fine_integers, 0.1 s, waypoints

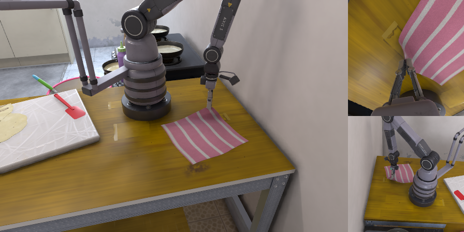R 252 64 64, 0 0 -100, 29 -96 0, 2. Camera 557 -656 549, -44 69 -57, 84 54 -1
25223,6445,6374,-31047,-4594,-53,164

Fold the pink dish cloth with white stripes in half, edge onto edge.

25739,5643,7290,-31103,-4557,186,0
